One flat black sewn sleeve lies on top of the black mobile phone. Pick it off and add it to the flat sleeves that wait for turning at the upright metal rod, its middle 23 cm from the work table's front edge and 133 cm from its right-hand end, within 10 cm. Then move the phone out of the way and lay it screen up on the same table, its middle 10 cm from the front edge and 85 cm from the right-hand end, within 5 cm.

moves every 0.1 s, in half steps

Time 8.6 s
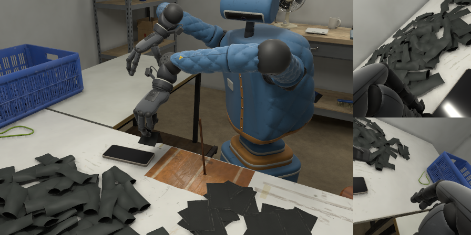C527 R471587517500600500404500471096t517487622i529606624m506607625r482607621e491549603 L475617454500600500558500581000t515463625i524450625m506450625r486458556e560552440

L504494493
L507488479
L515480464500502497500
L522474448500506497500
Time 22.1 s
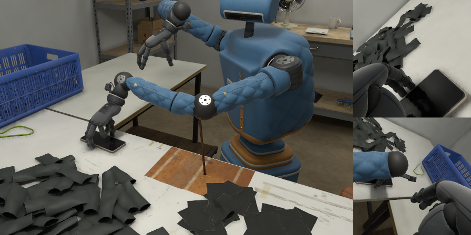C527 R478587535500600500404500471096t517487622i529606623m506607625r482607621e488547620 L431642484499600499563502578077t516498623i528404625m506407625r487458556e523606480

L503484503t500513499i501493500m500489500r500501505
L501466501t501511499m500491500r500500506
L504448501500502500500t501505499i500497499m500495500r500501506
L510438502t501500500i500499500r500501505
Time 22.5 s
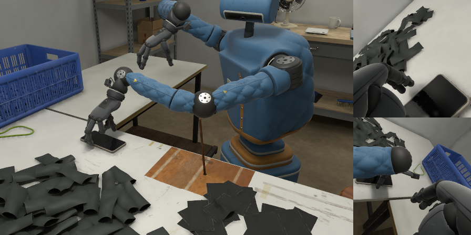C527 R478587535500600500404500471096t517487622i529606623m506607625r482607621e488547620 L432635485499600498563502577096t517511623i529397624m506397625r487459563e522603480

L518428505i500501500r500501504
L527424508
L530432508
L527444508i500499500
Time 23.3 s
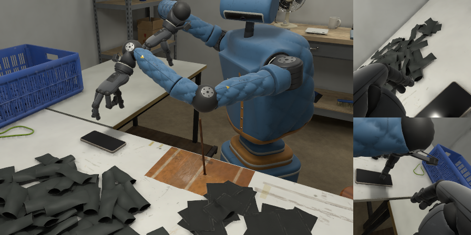C527 R478587535500600500404500471096t517487622i529606623m506607625r482607621e488547620 L440614487499600498563502577096t517509623i529397625m506397625r487460566e522597476

hold
hold
hold
hold
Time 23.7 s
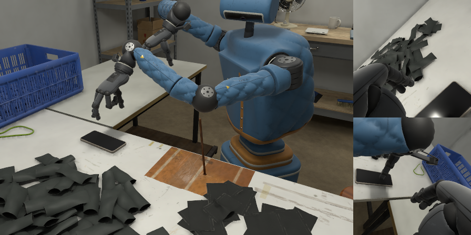C527 R478587535500600500404500471096t517487622i529606623m506607625r482607621e488547620 L440614487499600499563502577096t517509623i529397625m506397625r487460566e522597476

hold
hold
hold
hold
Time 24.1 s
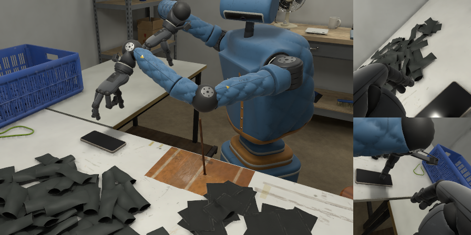C527 R478587535500600500404500471096t517487622i529606623m506607625r482607621e488547620 L440614487499600499563502577096t517509623i529397625m506397625r487460566e522597476

hold
hold
hold
hold
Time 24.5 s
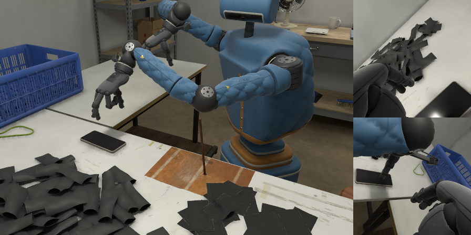C527 R478587535500600500404500471096t517487622i529606623m506607625r482607621e488547620 L440614487499600498563502577096t517509623i529397625m506397625r487460566e522597476

hold
hold
hold
hold
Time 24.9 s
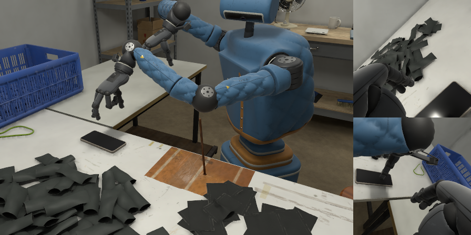C527 R478587535500600500404500471096t517487622i529606623m506607625r482607621e488547620 L440614487499600499563502577096t517509623i529397625m506397625r487460566e522597476

done
